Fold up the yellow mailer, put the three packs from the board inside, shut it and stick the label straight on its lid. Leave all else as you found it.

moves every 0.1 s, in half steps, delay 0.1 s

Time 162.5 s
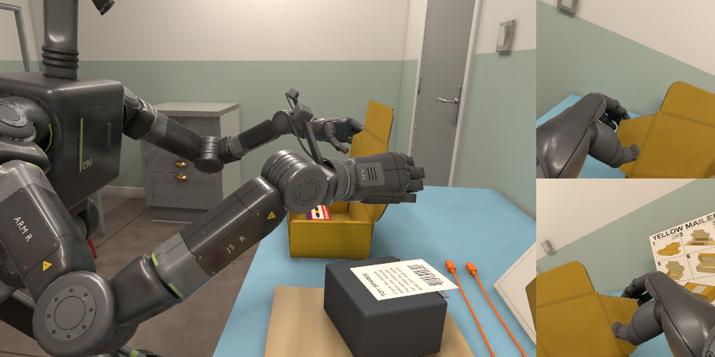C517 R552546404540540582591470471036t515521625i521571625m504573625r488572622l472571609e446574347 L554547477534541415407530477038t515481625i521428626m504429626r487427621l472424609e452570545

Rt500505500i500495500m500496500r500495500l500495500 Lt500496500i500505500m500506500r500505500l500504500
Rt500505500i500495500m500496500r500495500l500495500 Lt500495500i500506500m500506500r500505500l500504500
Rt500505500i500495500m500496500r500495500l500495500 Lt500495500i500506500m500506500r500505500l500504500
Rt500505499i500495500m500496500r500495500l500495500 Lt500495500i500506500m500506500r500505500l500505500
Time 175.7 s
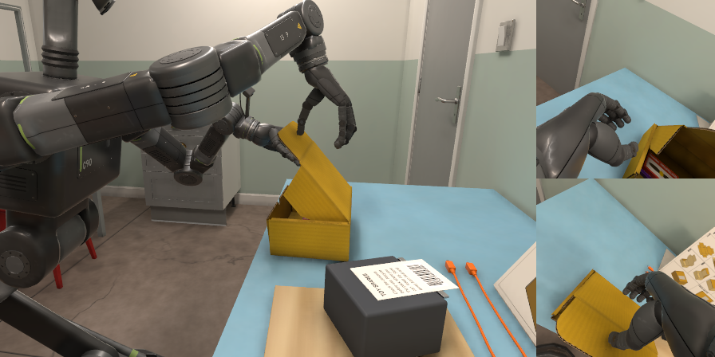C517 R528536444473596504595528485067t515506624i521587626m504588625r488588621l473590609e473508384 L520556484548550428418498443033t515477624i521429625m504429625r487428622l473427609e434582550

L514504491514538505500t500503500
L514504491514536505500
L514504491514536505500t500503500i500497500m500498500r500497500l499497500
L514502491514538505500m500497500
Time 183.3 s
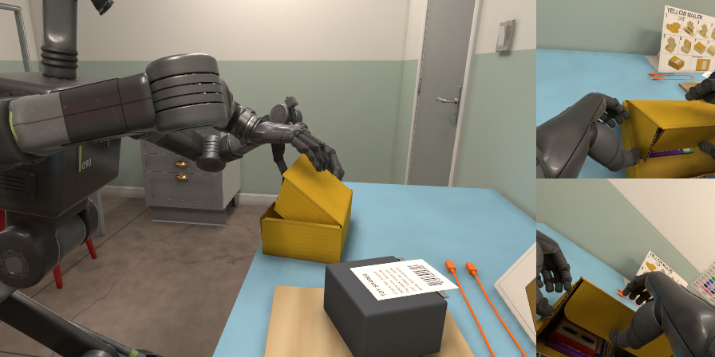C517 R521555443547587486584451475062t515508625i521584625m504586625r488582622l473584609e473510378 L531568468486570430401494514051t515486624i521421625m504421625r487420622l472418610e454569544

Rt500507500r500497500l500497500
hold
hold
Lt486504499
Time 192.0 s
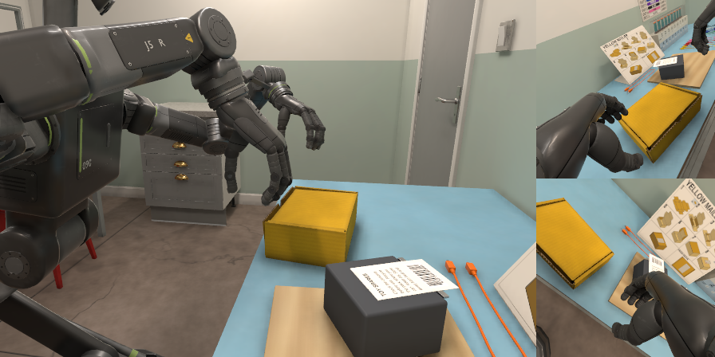C517 R494547384475597503597525493039t515520625i521574626m504574625r488575621l473577609e435508321 L517546471500593463426525562069t515495624i521411625m504411625r487411622l473409609e457555550

R569496421500498517500 L499498502500502500500
R580496420498498516500
R583496419499498514500
R584496418499498514500
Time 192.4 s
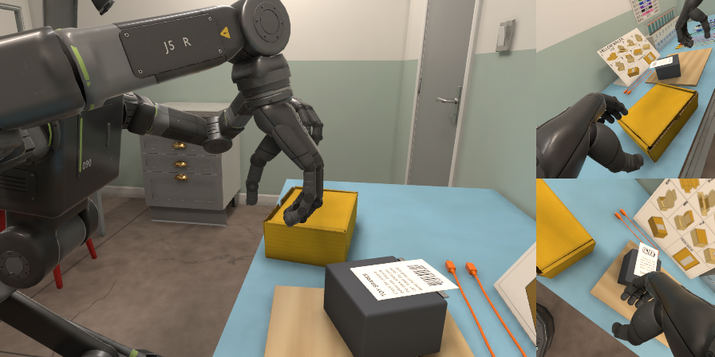C517 R503546370463593504593537495039t515520625i521574626m504574625r488575621l473577609e437509322 L516545471502593464428526565070t515496624i521410625m504410625r487410622l472408608e457555550

R583498419498498513500
R580498423498498513500
R566498435498498509500
R554496448500498507500
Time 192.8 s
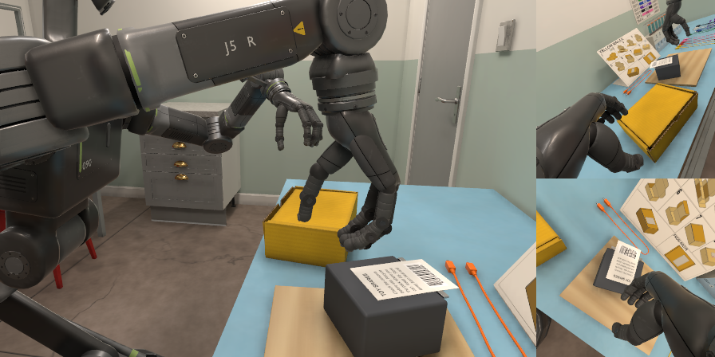C517 R521546351452587503587548497039t515520625i521574626m504574625r488575621l473577609e448509331 L516545471502593464428526565070t515496624i521410625m504410625r487410622l472408608e457555550

R546496455498498506500
R534498468498500506500
hold
R502498497
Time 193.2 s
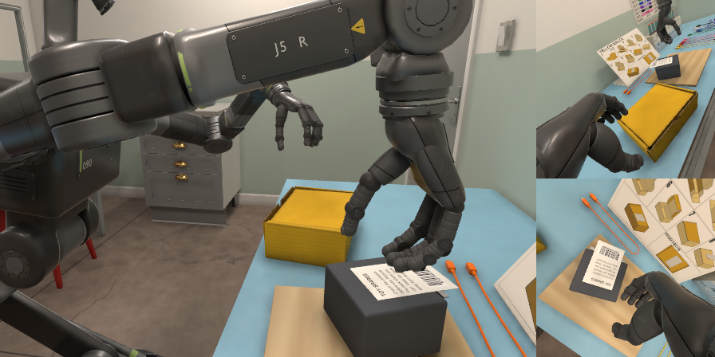C517 R530545341447585504585553498039t515520625i521574626m504574625r488575621l473577609e460508344 L516545471502593464428526565070t515496624i521410625m504410625r487410622l472408608e457555550

hold
hold
hold
hold
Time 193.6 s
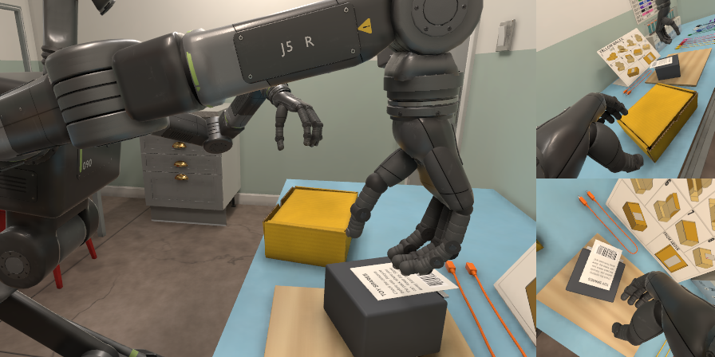C517 R531545341447585503585553497039t515520625i521574626m504574625r488575621l473577609e461508346 L516545471502593464428526565070t515496624i521410625m504410625r487410622l472408608e457555550

R498498506 L499498502
L498498503
R496498505
hold
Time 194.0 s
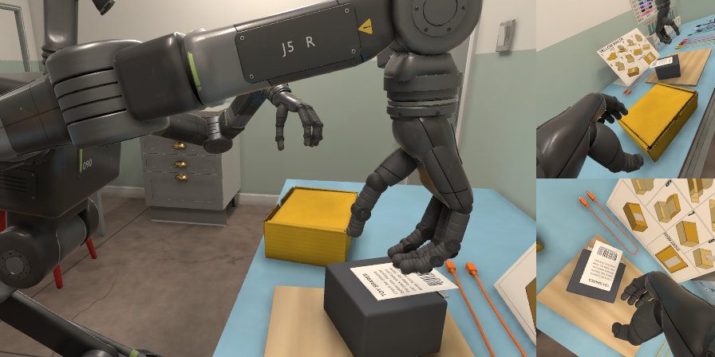C517 R531546341447585503585553497039t515520625i521574626m504574625r488575621l473577609e461508346 L516545471502593464428526565070t515496624i521410625m504410625r487410622l472408608e457555550

hold
hold
B500498503
B501491514
B504481531
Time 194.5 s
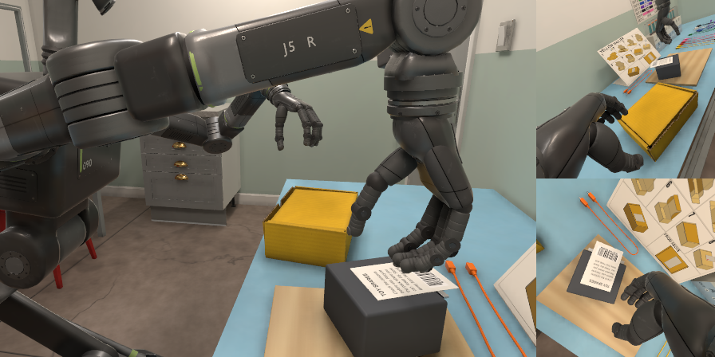C517 R531545342447585503585553497039t515520625i521574626m504574625r488575621l473577609e461508346 L516545472502593464428526564070t515496624i521410625m504410625r487410622l472408608e457555550

B506471547
B507464558
R498500496 B507461562
L497498500 B507462561
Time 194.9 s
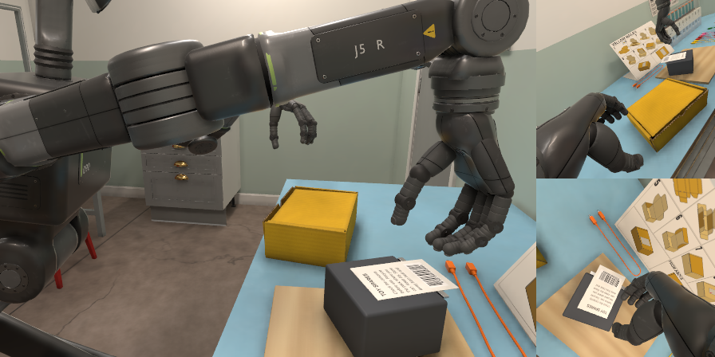C517 R548546352447585494584553510039t515520625i521574626m504574625r488575621l473577609e475508345 L513545478507593465419526553070t515496624i521410625m504410625r487410622l472408608e445555548

B506468552
B505478537
B503489519
hold
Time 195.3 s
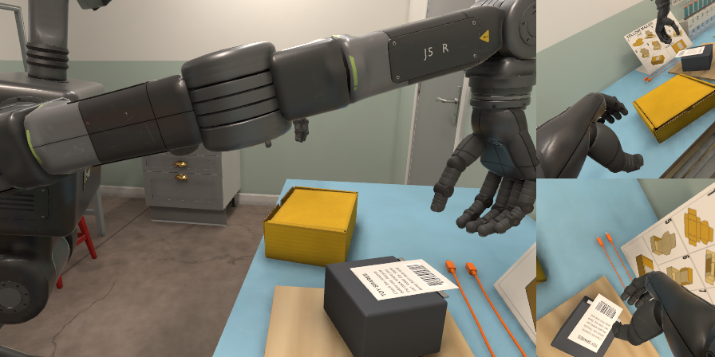C517 R561546363448585488582553522039t515520625i521574626m504574625r488575621l473577609e492508347 L510545483512593466413526542070t515496624i521410625m504410625r487410622l472408608e430555542

hold
hold
hold
hold
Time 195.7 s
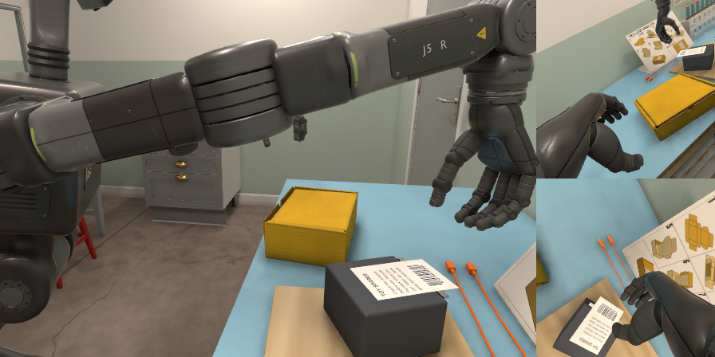C517 R562545365448585487582553522039t515520625i521574626m504574625r488575621l473577609e493508347 L509545485512593466412526540070t515496624i521410625m504410625r487410622l472408608e430555542

hold
hold
hold
hold
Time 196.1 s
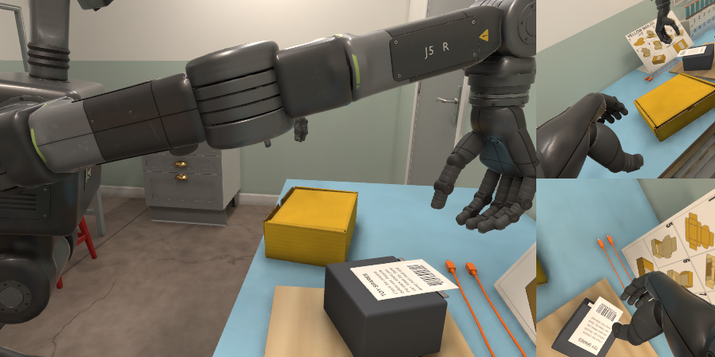C517 R562546364448585487582553522039t515520625i521574626m504574625r488575621l473577609e493508347 L509545484512593466412526541070t515496624i521410625m504410625r487410622l472408608e430555542

hold
R491526498
R485552496
R485564494498500499500
R488556493
